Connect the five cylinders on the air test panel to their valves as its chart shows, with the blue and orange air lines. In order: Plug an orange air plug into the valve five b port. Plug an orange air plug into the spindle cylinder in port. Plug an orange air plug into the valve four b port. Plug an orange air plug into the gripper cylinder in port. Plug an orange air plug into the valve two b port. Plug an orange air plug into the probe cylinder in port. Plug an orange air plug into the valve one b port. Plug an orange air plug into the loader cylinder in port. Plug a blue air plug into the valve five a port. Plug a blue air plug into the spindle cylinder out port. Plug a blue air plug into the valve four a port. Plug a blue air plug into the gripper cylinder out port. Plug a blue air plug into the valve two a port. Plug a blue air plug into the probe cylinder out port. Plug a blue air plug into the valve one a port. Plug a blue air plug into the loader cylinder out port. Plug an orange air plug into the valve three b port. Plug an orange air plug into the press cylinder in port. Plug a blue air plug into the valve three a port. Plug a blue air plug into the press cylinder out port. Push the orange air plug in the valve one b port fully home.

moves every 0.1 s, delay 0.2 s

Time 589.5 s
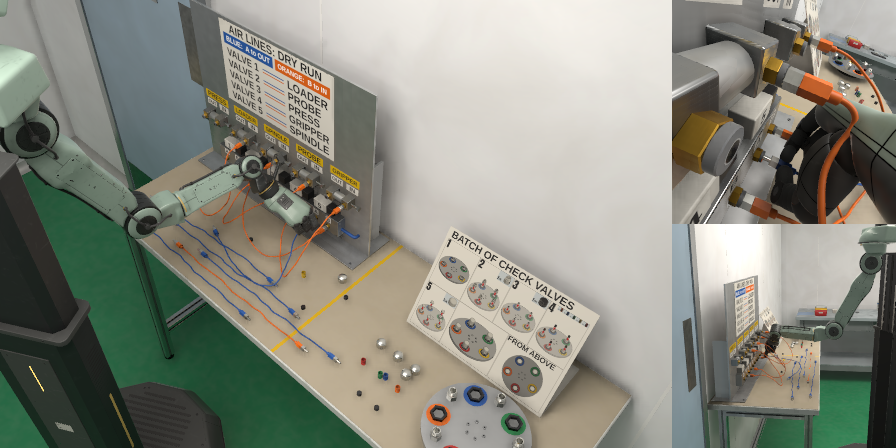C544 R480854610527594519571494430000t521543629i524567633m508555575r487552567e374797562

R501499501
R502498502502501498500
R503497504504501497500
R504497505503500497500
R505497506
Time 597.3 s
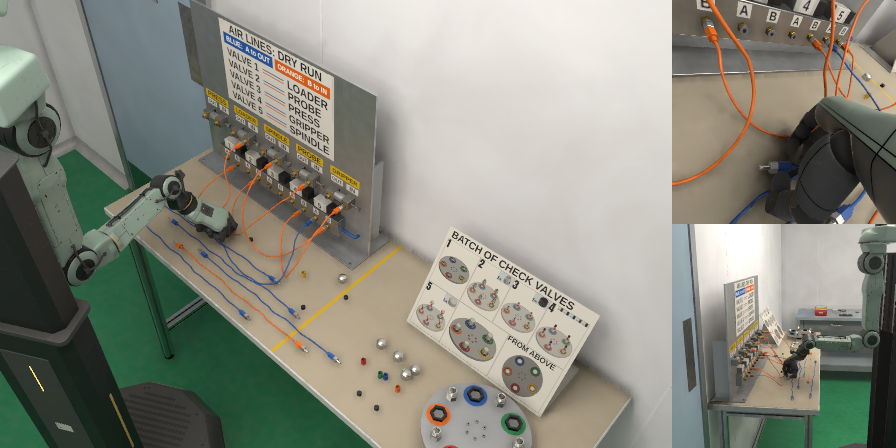C544 R408869616491598518599510492013t522534629i523579630m508553590r487548580e337807531

hold
Rt500502500i500499500
Rt500505500i500495500
hold
Ri501495500
Ri501495500
Rt500501500i501495500
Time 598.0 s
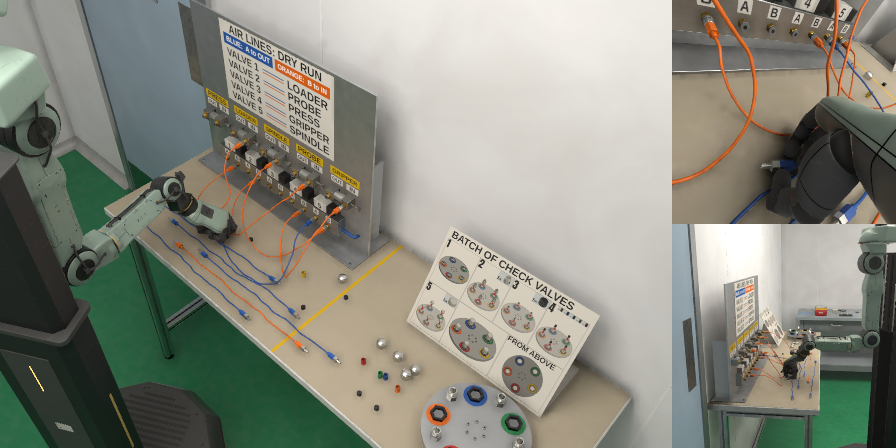C544 R408869616491598518599510492007t522538629i524575630m508553590r487548580e337807531

Rt500501500i500495500
Rt500502500i500495500
R500501500t500501500i499500500
Rt501506497i501495497m500500498r500500499
Rt501513493i502489493m500499496r500500496
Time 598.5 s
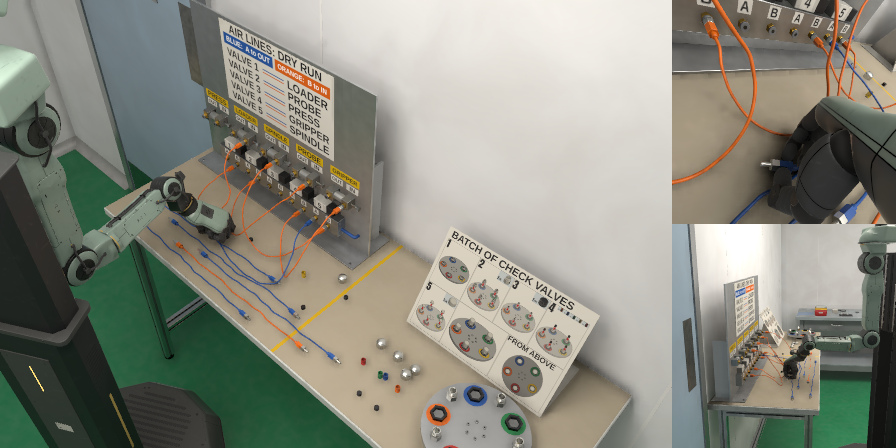C544 R408869616491598518599510492002t522539629i524569631m508553590r487548580e337807531

R500500500t502518490i503484490
Rm500500496r500500496
R500496500t502517492i503482490m500500496r500500497
R500493499m500500496r500500497
R501490498m500500496r500500497
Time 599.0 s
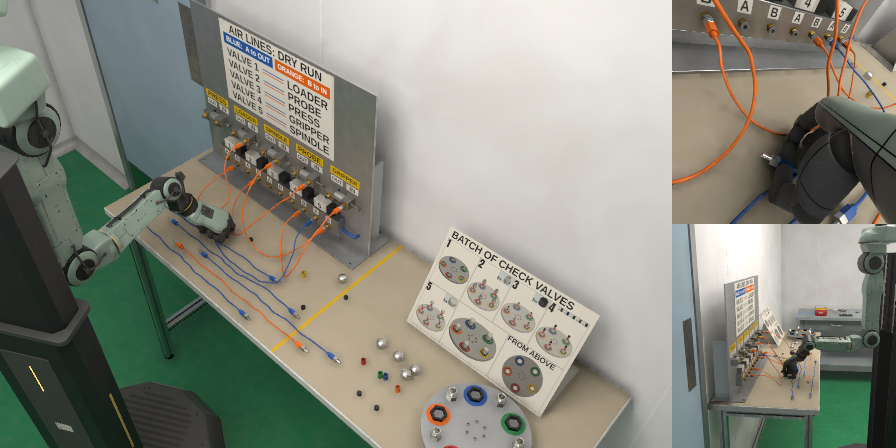C544 R408869616491598518599510492000t523542628i529568630m508552585r487548575e337807531

R502488496m500500496r500501497
R502487496
R501488497m500500496r500501497
R500493499
hold
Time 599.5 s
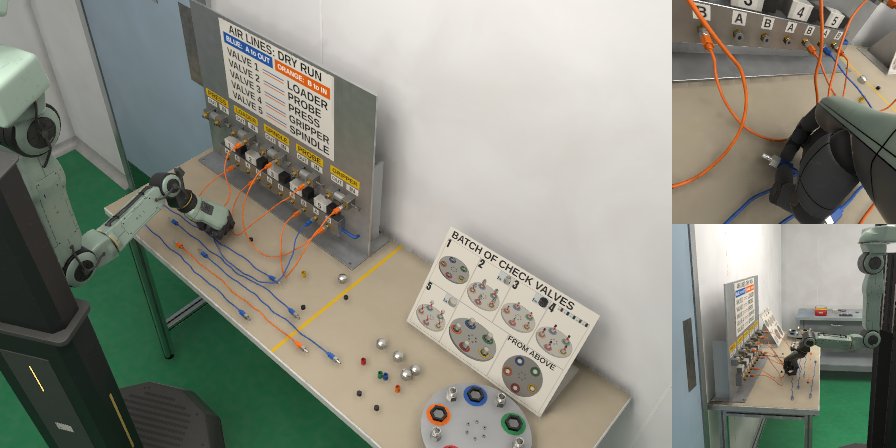C544 R409863615491598519599510492000t522542628i525568631m508552579r487549571e337807530

Rm500502499r500501498
hold
R500498500
R500490500500502500500r500501500
R501480500501504500500
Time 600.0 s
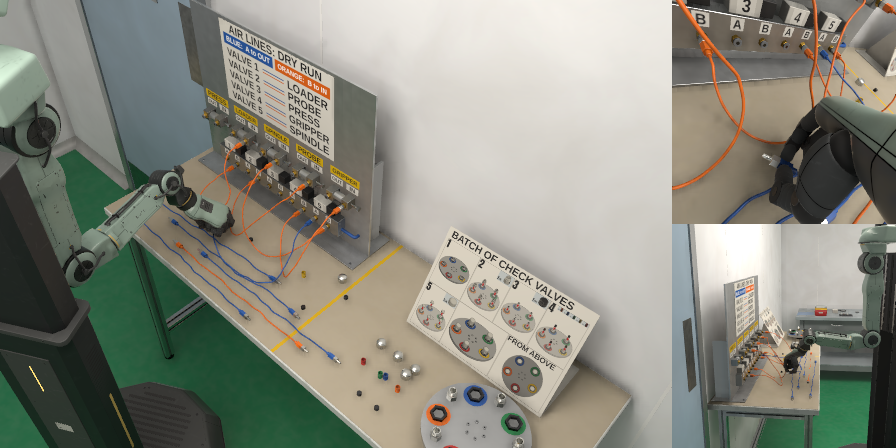C544 R409862615491598518599510492000t522542628i525568631m508554576r487551567e337807530

R502470502501506500500
R503463503501508499500
R504456505501509499500
R505451507501511500500
R508449510501512500500
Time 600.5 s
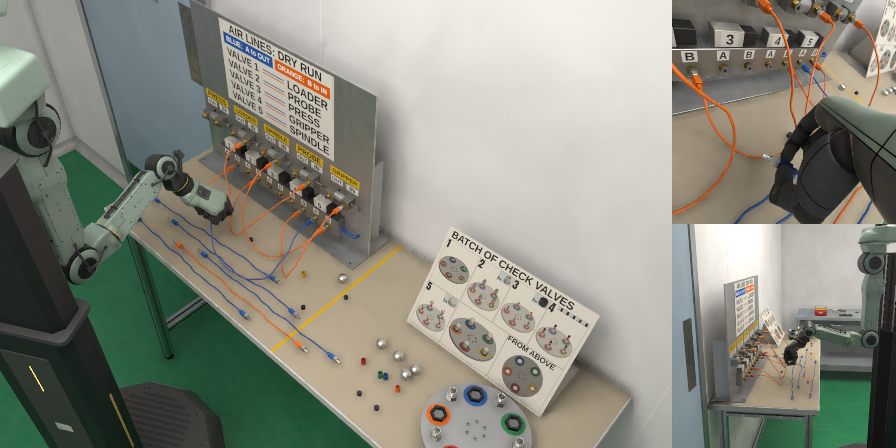C544 R410844616495597522598509480000t522542628i525568631m508554576r487551568e339807534

R511452513500511499500
R519460521500511499500
R526471529501511499500
R526483532501510499500
R522491532500510499500
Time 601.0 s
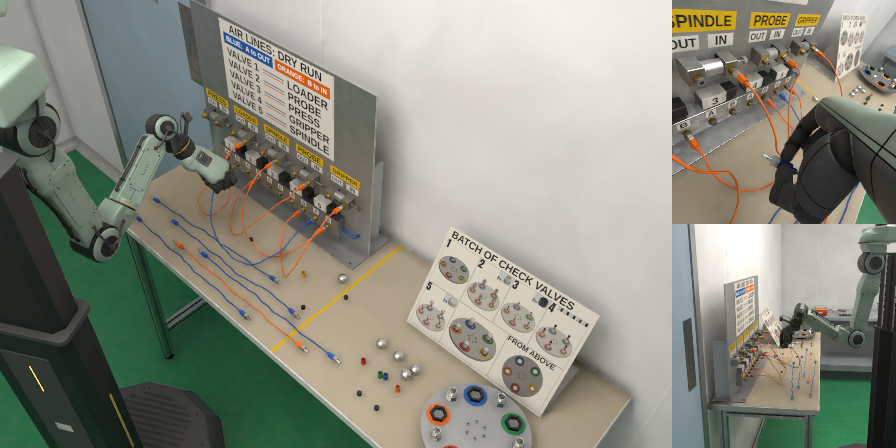C544 R419821626502597525591508460000t522542628i525568631m508554576r487551568e351805554

R519491528501512499500
R517490524501513498500t503516492i504482488
R518499522501512498500
R519510522501511499500
R517513518501508499500
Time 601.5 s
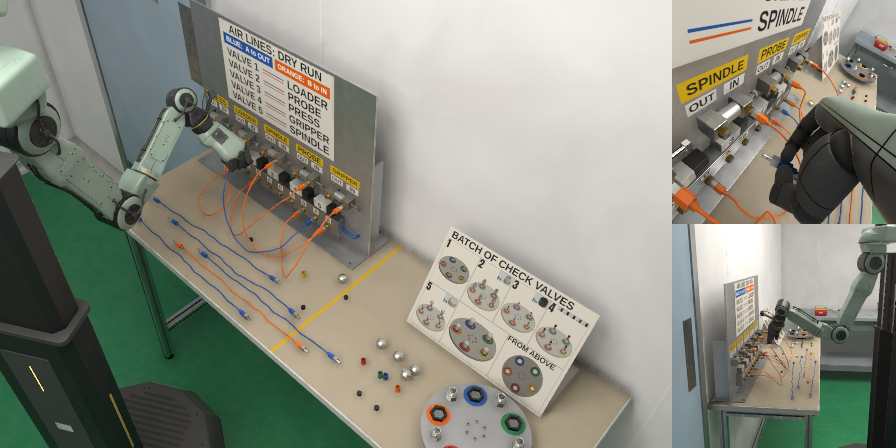C544 R430817641509597524580507440000t522542628i524568631m508554576r487551568e361797573

R512508514501504499500
R505503507
R501500501500501500500
hold
R500500500
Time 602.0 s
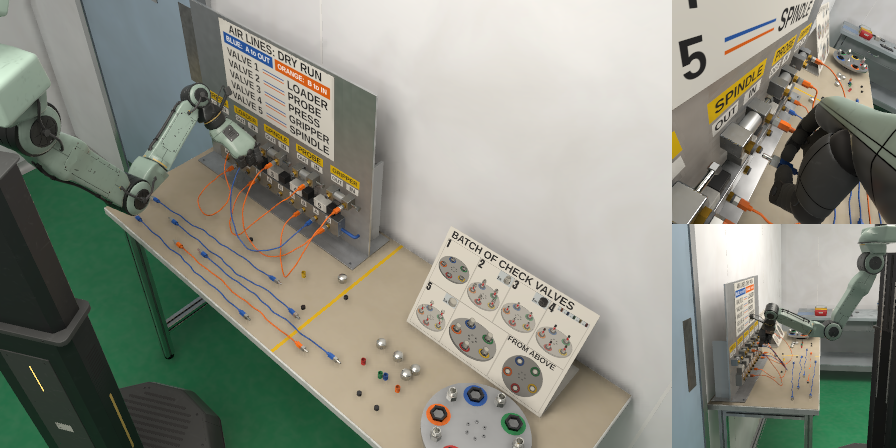C544 R436821647512596524575507434000t522542628i524568631m508554576r487551568e364793579

hold
R502501502499500501500
R504502503498501502500
R505502503497502503500
R504501504497502502500
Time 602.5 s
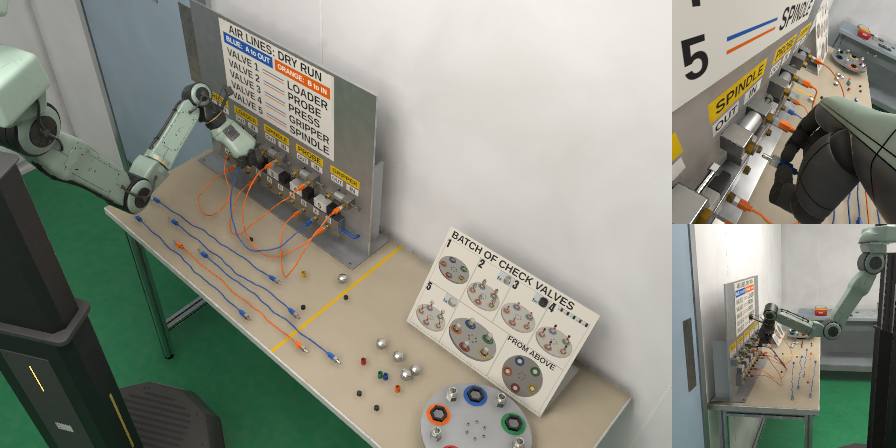C544 R437822648511597522574507433000t522542628i524568631m508554576r487551568e365792581

R504500504
R503500503
R503499503501500500500
R502500502
R502500502
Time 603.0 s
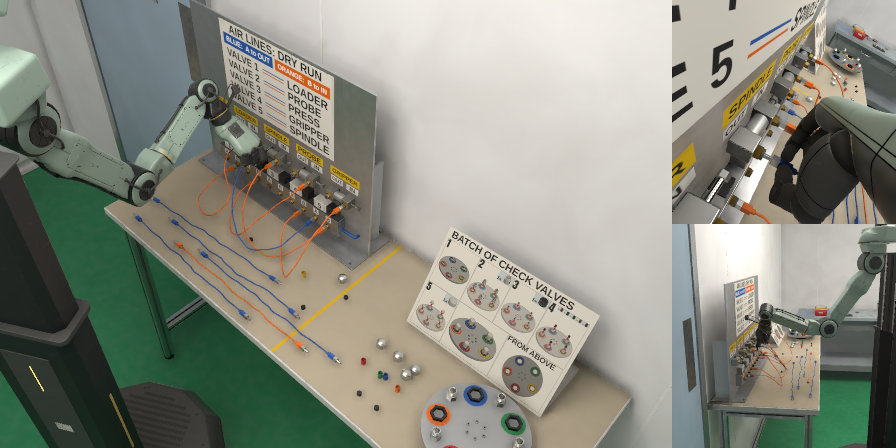C544 R439822649509598520572507431000t522542628i524568631m508554576r487551568e368790584

hold
hold
hold
R501500502
R503499504499501500500t503516493i504482487
R504499506
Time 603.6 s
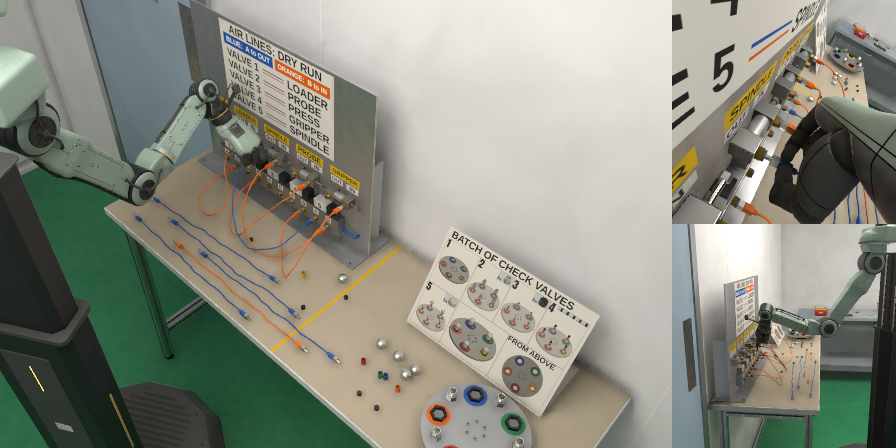C544 R439822650509597520572507431000t522542628i524568631m508554576r487551568e368789584

R505499506
R505498507
R506498508
R506499509501499499500
R507499510502499498500
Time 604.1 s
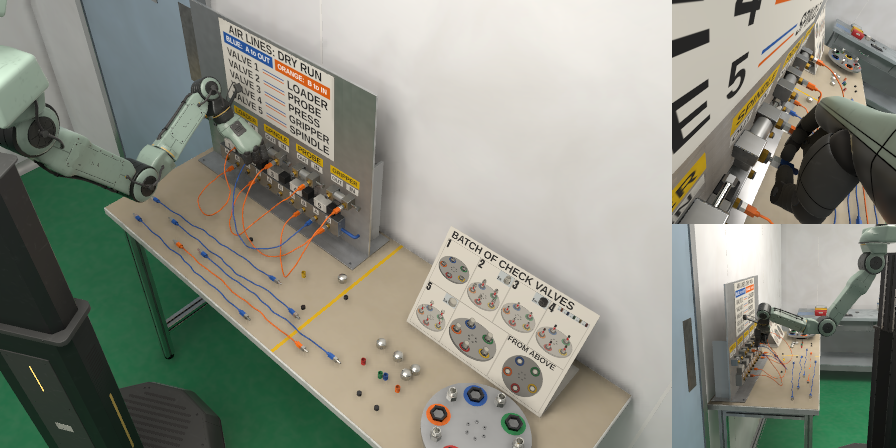C544 R440822651509598519572507430000t521543628i525568631m508554576r487551568e369788587

R507499510502500498500
R507498510503500498500t504516491i503483489
R501501501500500500500
hold
hold
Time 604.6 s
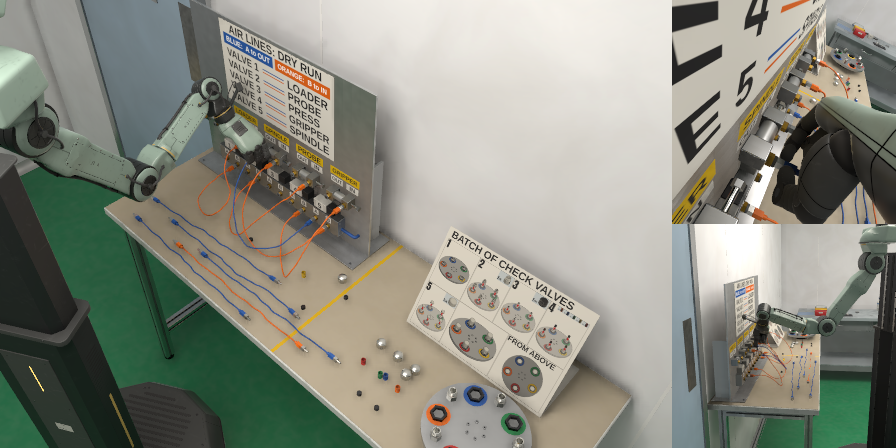C544 R441822652512597521571507430000t520543628i526568631m508554576r487551568e369788586

hold
hold
hold
R499500500
R498500499
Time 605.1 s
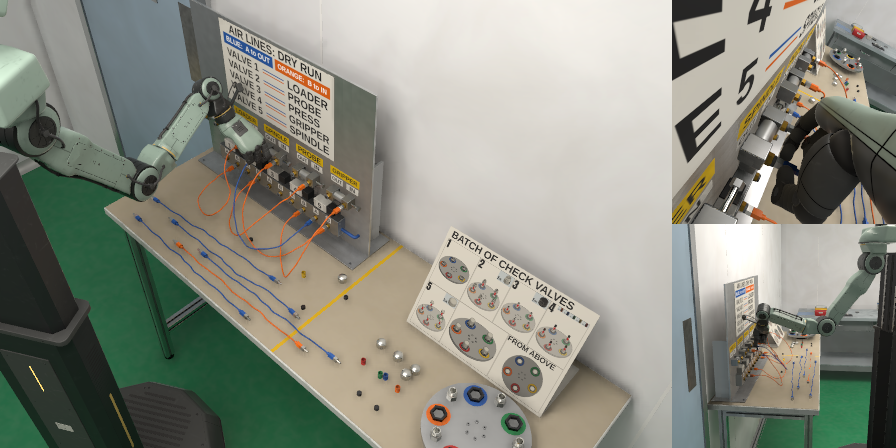C544 R441822652511597520571507430000t520543628i526568631m508554576r487551568e369788587

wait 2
Rt502509496i501491495
Rt499500500i500499500
Rt500499500i500501500
Rt500499500
Rt500499500i500501500
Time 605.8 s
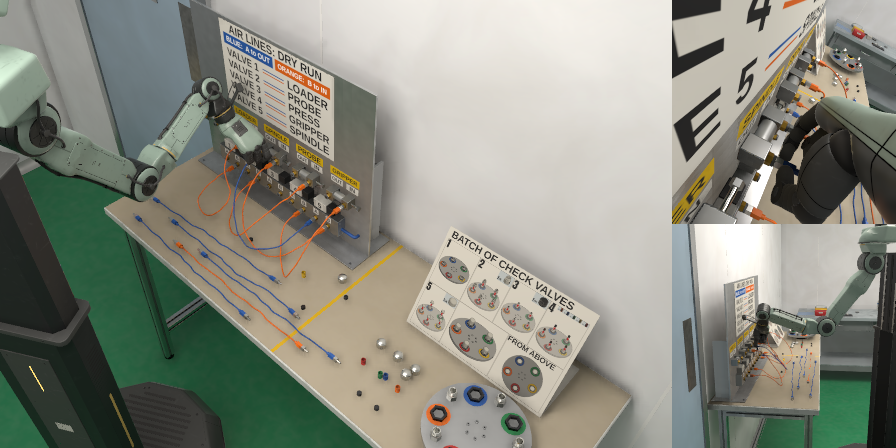C544 R441822652511597520571507430000t520542628i526568632m508554576r487551568e369788586

Rt500498500i500501500
Rt500495500i500505500
hold
Rt500498500m500500501r500500501
Rt501501500i499502499m500499506r500498505
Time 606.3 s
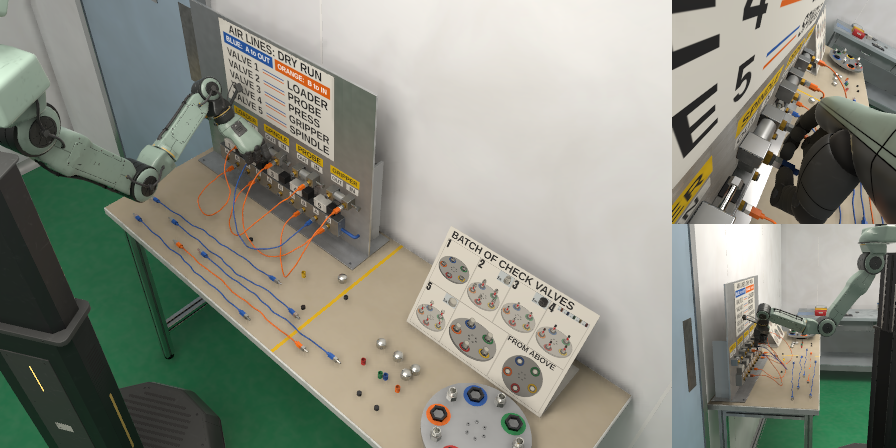C544 R441822652511597520572507430005t520539628i526572631m508554576r487551568e369788586

R500500500500498500500i498501499m500498509r500499506
R499499499500495500500i498500499m500498509r500499506
R499499498500491500500t501500500m500500507r500499506
R499499498500488500500r500499506
R497496496500488500500m500501503r500499504
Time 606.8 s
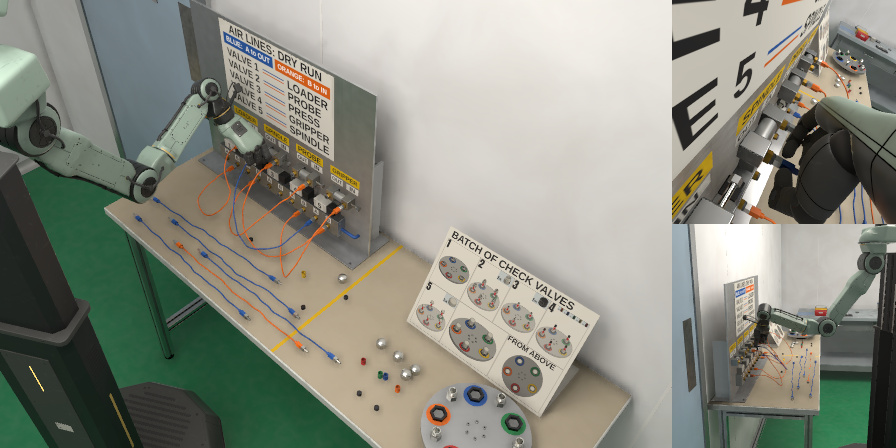C544 R440822652510597521575506435005t521539628i524575630m508552586r487550574e368790584

R494491492500488500500
R492487482500493500500t500496500i499504500
R492483470500502500500t500493501i499506500
R496486459499508500500
R503496453498511500500
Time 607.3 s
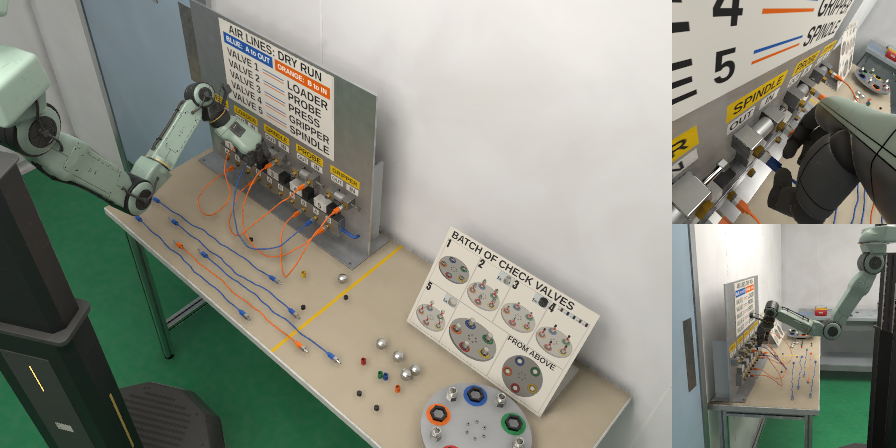C544 R437818645506597522586506449009t522537628i524576630m508553589r487549579e365795576

R508505450498513500500t500499500
R511509450498514500500
R511511451498514500500
R510513451498513500500
R510514451498513500500
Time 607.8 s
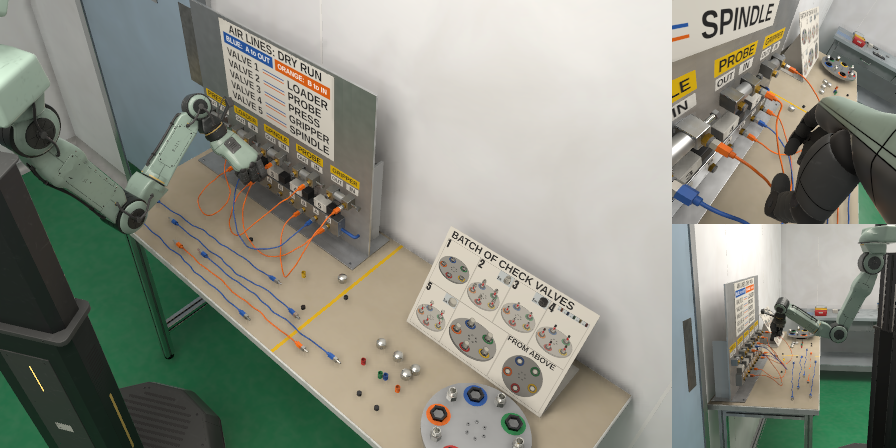C544 R441817619511598518572505431016t522532629i523580630m508553589r487549579e363800564

R510516452498513500500
R510518454498513500500
R510520456498514500500
R508524461498515500500
R506529468498517500500
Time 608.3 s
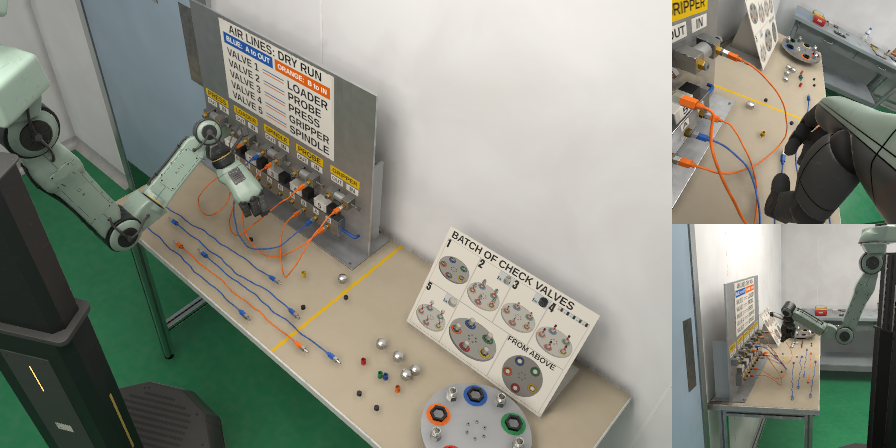C544 R446826593514598513553504416016t522532629i523580630m508553589r487549579e361803554

R505532474498518500500
R505534478498518500500
R505535479498518500500
R505535480499518500500
R503533483499517500500
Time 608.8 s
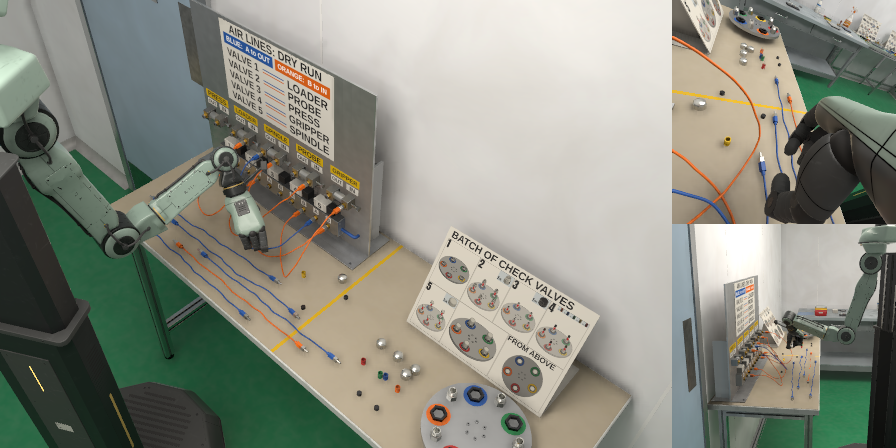C544 R450844576517598505523501403016t522532629i523580630m508553589r487549579e362803551

R502529487499514500500
R502524492499511500500
R500520496500508501500
R500513499500504501500
R500505500500501500500
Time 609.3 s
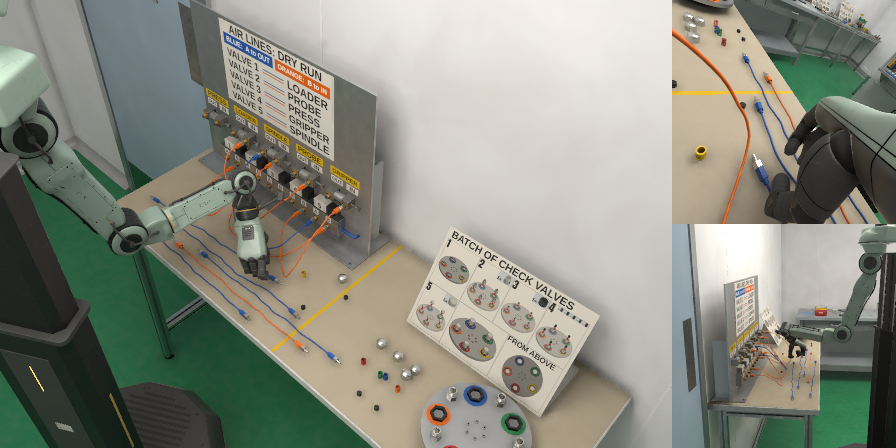C544 R452860569517599499496500400016t522532629i523580630m508553589r487549579e368801553

hold
hold
hold
R508506500
R515512501
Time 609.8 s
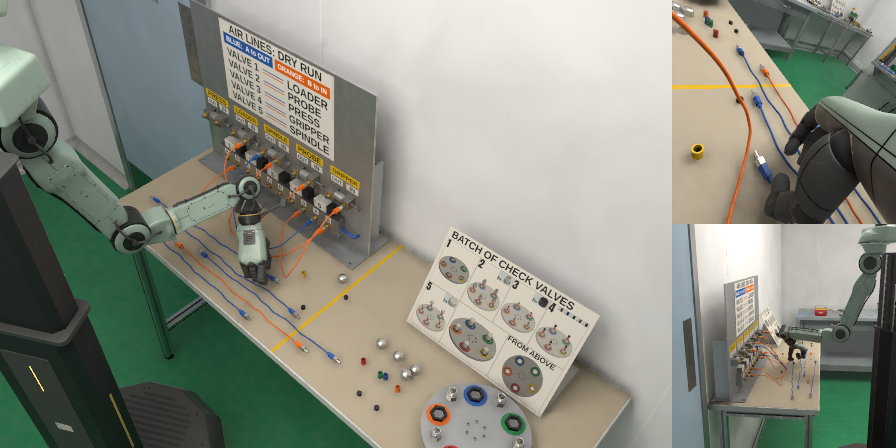C544 R452862569517599499493500400016t522532629i523580630m508553589r487549579e368801553

R511513501
R504512500
R500509500
R499506500
R499503500
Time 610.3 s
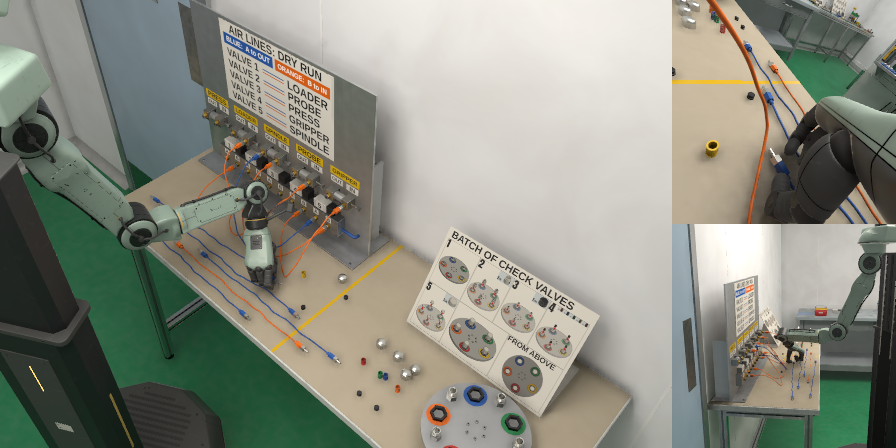C544 R456869569516599498493500400016t522532629i523580630m508553589r487549579e372799555

R500502500
hold
hold
hold
Rt500503500i500497500
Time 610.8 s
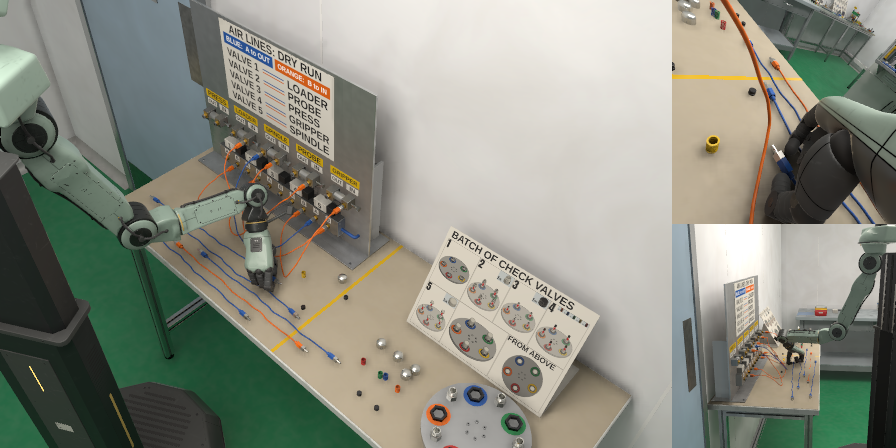C544 R456870569517599499494500400015t522532629i523580630m508553589r487549579e372799555

Rt500505500i500495500
hold
Ri500495500
Rt500502500i500495500
Rt500497500
Rt501501498i501497498
Rm500499498r500500499
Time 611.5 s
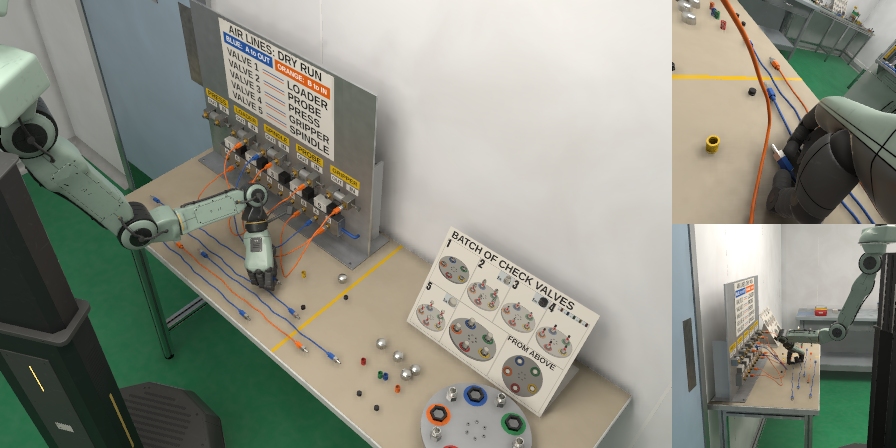C544 R456870569517599499494500400007t522537629i524573631m508553589r487549579e372800555

R500498500t501504499i501497499m500499497r500500498
R500495500t500503500i500498500r500500497
R499491501i500498500m500500498
R497488502t500503499i500497499m500500498r500500498
R496487503t500504499i500496499
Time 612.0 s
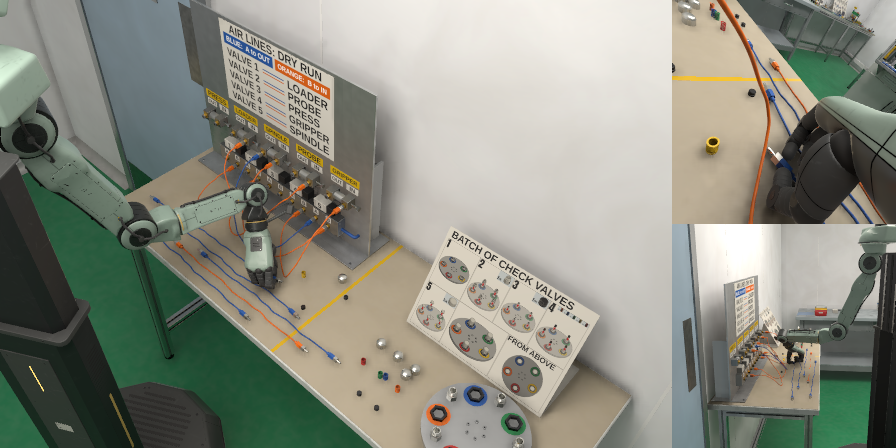C544 R456868569517599499494500400003t523539628i525570629m508552587r487549577e372800555

R497488502t500505499i501496499m500500498r500501498
R498491501t500505499i501496499
R499496501500500500500t501506498i501495498m500501498
Rt501507497i501493497r500500499
R500500500t501508497
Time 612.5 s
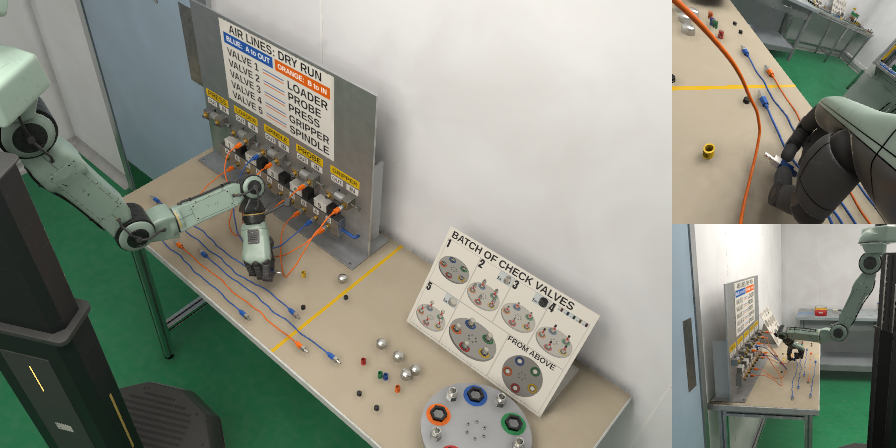C544 R454862570517599499494500400000t522541628i525568630m508552584r487549574e370800555

Rt501509497i501492497m500500499r500500499
R501505499t501509496i501492496r500500499
R504513496t502510495i502490495m500500499
R505516496t502511495m500500499r500500499
R503514498
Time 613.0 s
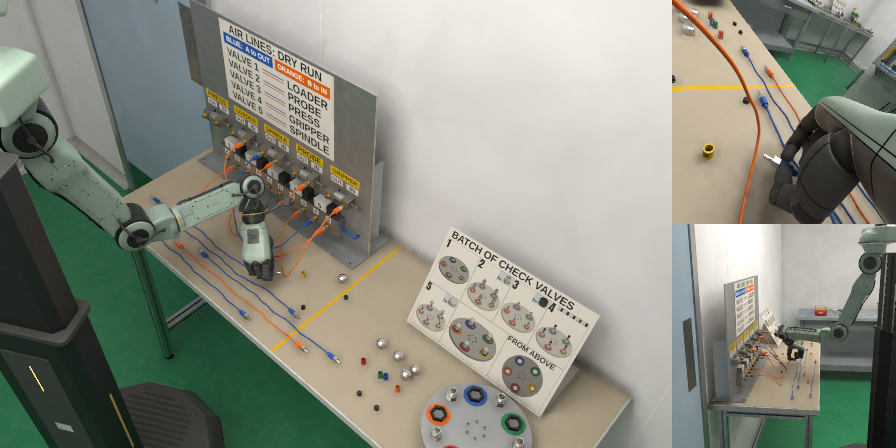C544 R454863570517599499494500400000t522541628i525568630m508553582r487549573e371800555

R501509500t501506497i501494497
Rt499500500i499500500m500500501
R499500500t500499500i499501500r500500501
Rt500499500
Rt500498500i500502500
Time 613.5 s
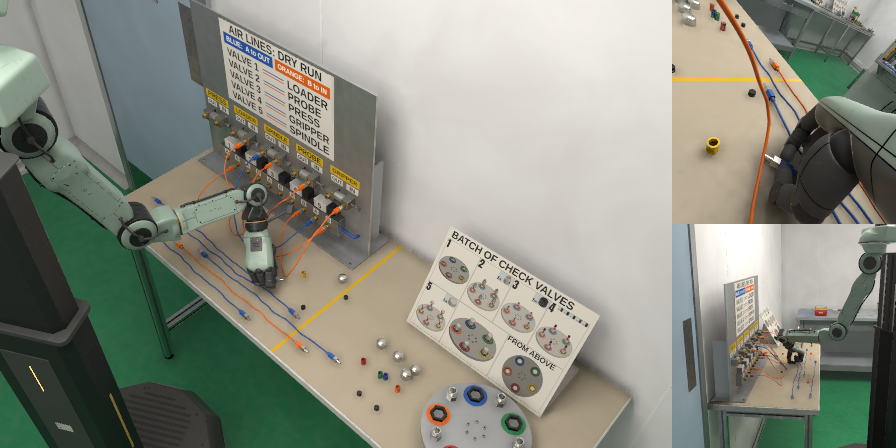C544 R456869569517599499494500400000t522541629i525568631m508553582r487549572e372800555

Rt500498500
Rt500497500i500503500
R500500500
Rt500499500i499503500m500500502r500499502
Rt500501500m500500505r500499504
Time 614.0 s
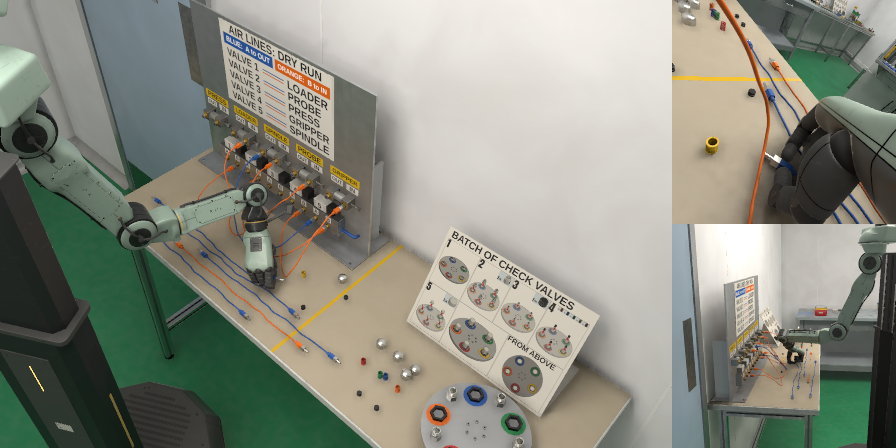C544 R456869569517599499494500400004t522538628i524571630m508553582r487549573e372800555

R499500500t500502500m500500505r500499505
R497500501m500499504r500500504
R497501501m499500502
Rm499500502
hold
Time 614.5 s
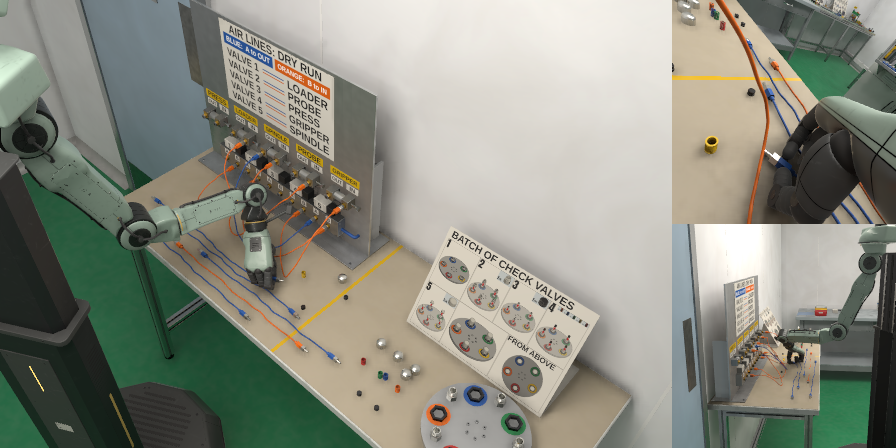C544 R455869569517599499494500400004t522539628i524573631m508552588r487548579e371800555

R500501499t500501500i500498500m500500501r500500501
Rt500504500i501495500
Rt500499500
Rt500499500i500499500
Rt501506497i501494496m500500499r500500498
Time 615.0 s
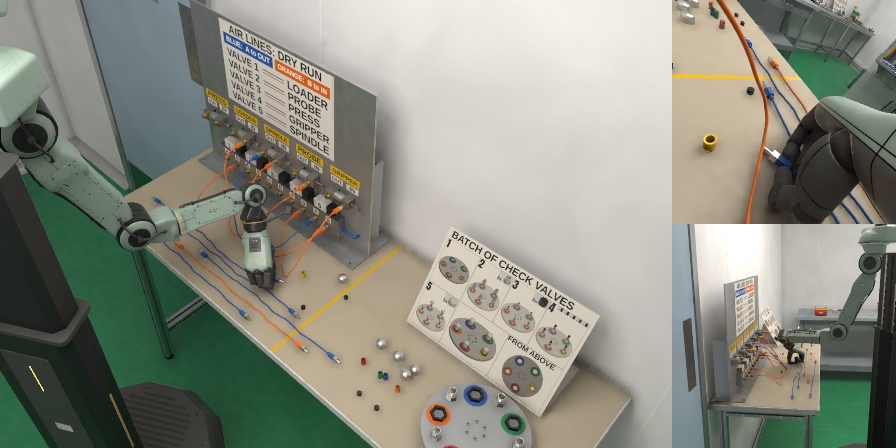C544 R455870569517599499494500400002t522540629i524571631m508552589r487549580e371800555

Rt501515493i502489493m500500496r500500496
Rt502519490i503484490
Rt501514494i502488494m500500496r500500496
R500500500t502515493i501486493m500500496r500500497
R500497500t502516492m500500496r500500497
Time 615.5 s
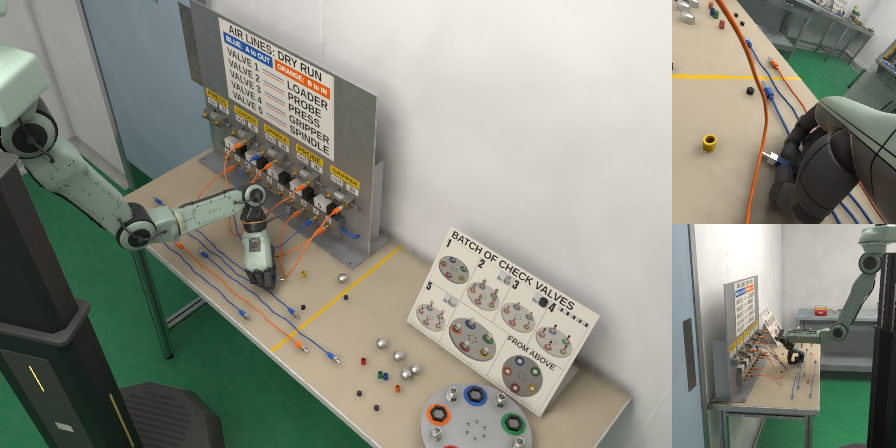C544 R455870569517599499494500400000t522543627i528568629m508552585r487549576e371800555

R499494501i503485492m500500496r500501497
R498490502t503516491i503484491m500500496r500501497
R497487503
R497487502i503484490m500500497r500501497
R497488502
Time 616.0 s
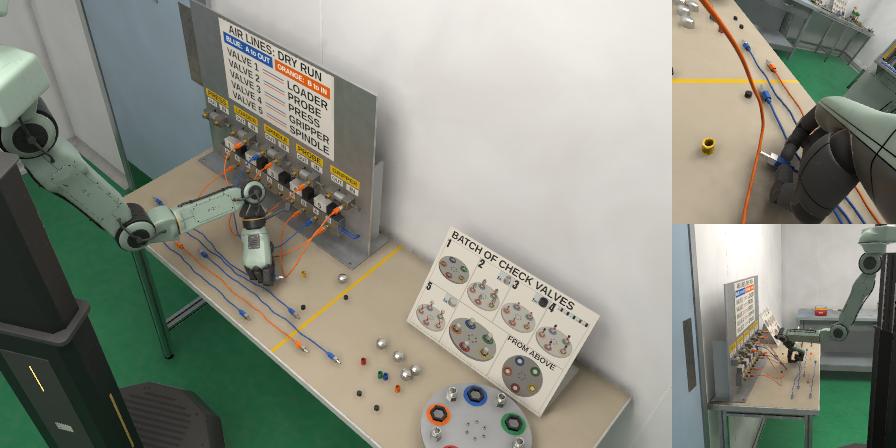C544 R454866570517599499494500400000t523543628i528568631m508552579r487550571e370800555

Rt503517491m500501498r500501498
R500498501r500501498
hold
hold
R496492498500497500500
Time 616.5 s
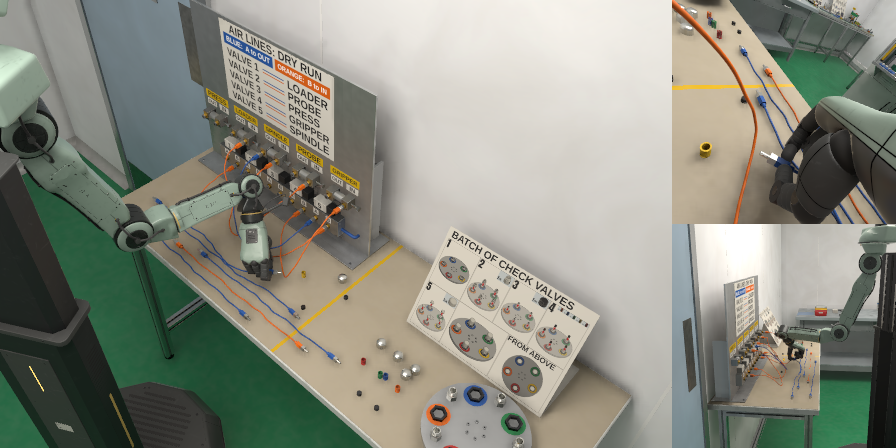C544 R453862570517599499494500400000t522543628i524568631m508553576r487551568e370801554

R491484498500494500500
R490479503500491500500
R493475510499488500500
R495471518499485500500
R497469525499483500500
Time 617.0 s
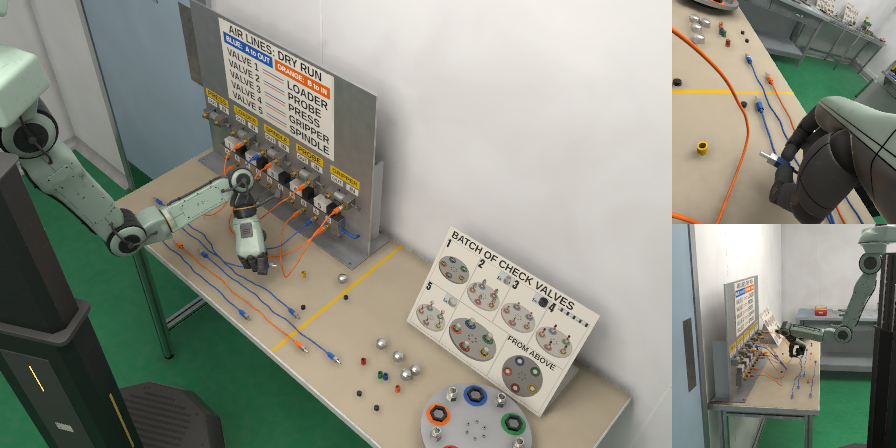C544 R450853572517599501507500400000t522543628i524568631m508553576r487551567e364803552

R498468527499483499500
R498467527500482499500
R498467527500482500500
R498467526500483500500
R499466526500484499500
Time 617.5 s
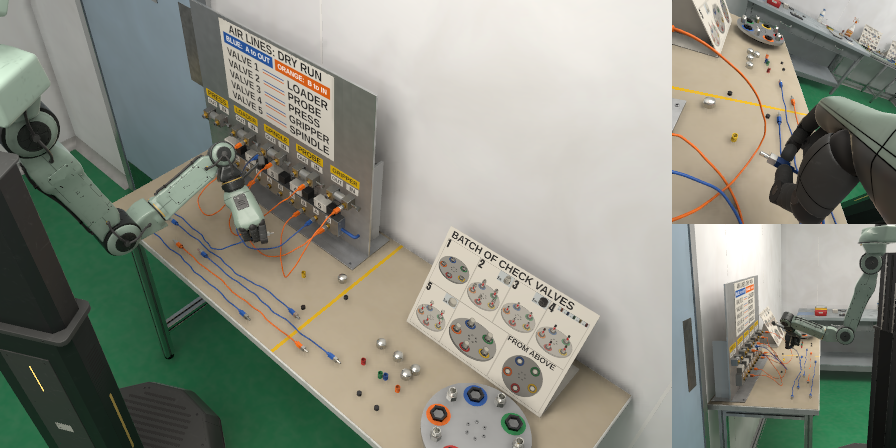C544 R448835586517598506540498408000t522543628i524568631m508553576r487551567e361803554

R501466529500484499500
R504472535500487499500
R507482542500490499500
R509496545500493499500
R509510542500495499500
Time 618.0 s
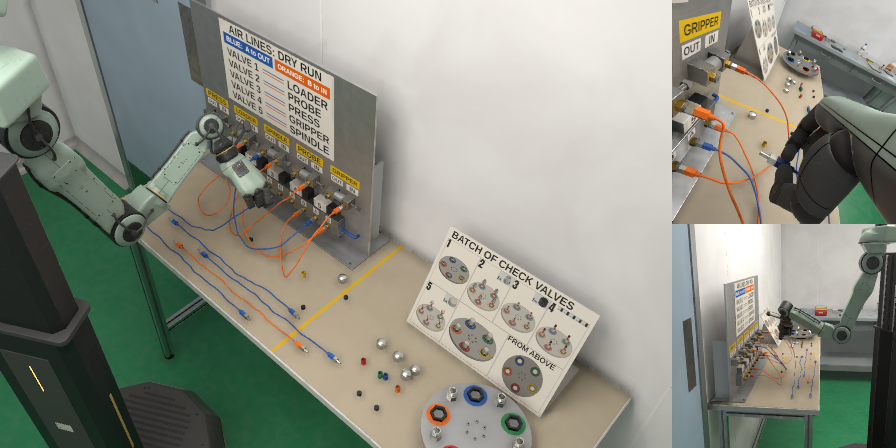C544 R449819605517598509562497422000t522543628i524568631m508553576r487551567e365800562

R508527529500496499500
R507541516500495499500
R506549508501495499500
R505549507501495499500
R505543508501496499500t503519490i504482489m500501499
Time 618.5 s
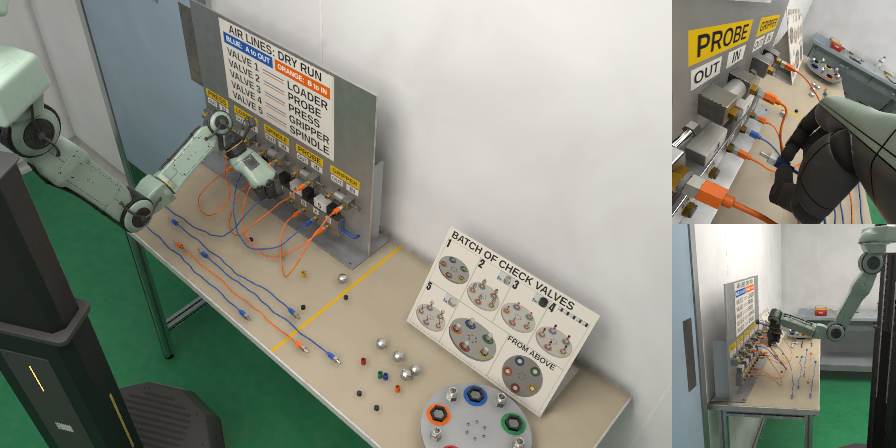C544 R454835619517598509569495428000t522543628i524568631m508553576r487551567e367798567

R506535510501497499500
R506526509
R505517506
R503509502
hold
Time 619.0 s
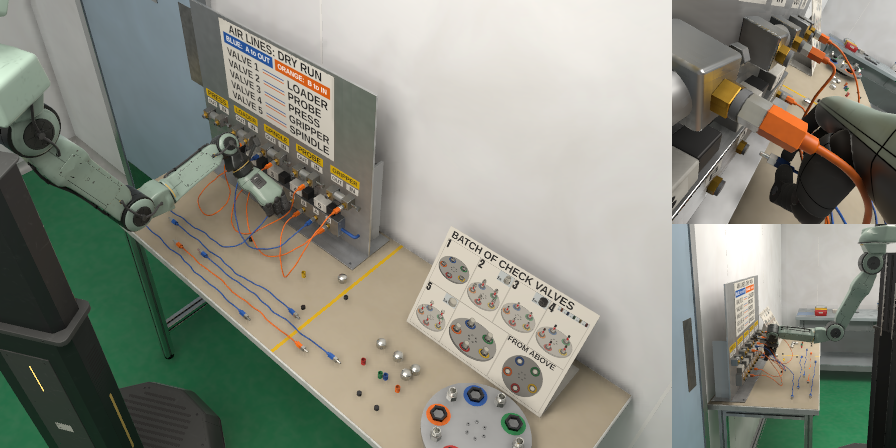C544 R457853624517598510573495432000t522543628i524568631m508554575r487551567e368797569

hold
hold
hold
R500500501
R502500503
R503500504501500499500
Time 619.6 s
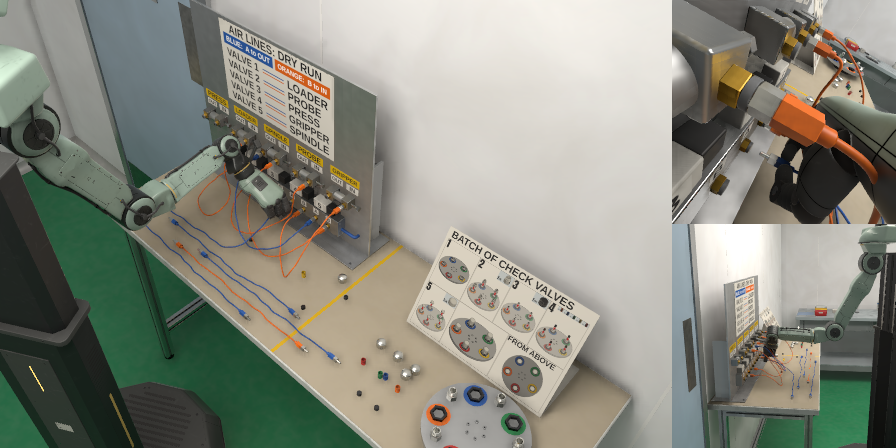C544 R457853624517598511573495431000t522543628i524568631m508554575r487551567e368797569

R504500504
R503500504
R503499504
R503500503
R504500503
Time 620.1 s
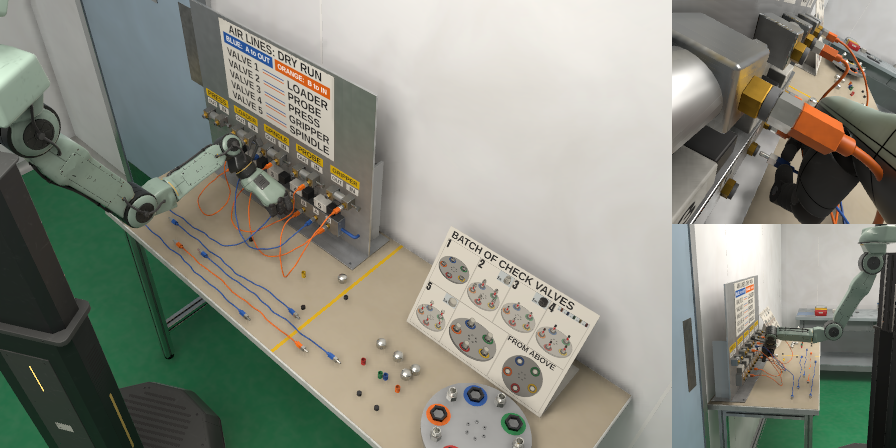C544 R459853627518598512573495432000t522543628i524568631m508554575r487551567e369796571

R503500503
R502499502
hold
hold
R501500502
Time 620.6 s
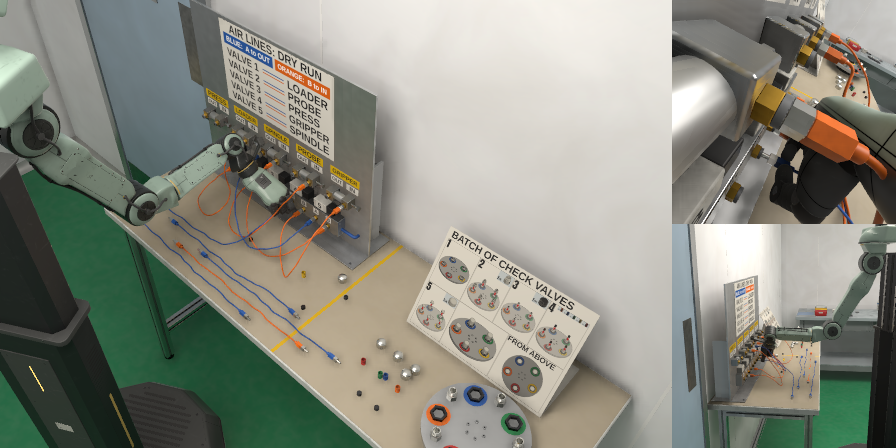C544 R460853627518598512573495432000t522543628i524568631m508554575r487551567e370795572

R503500504500501500500
R504499505
R505499506500501500500
R505499507
R505498508
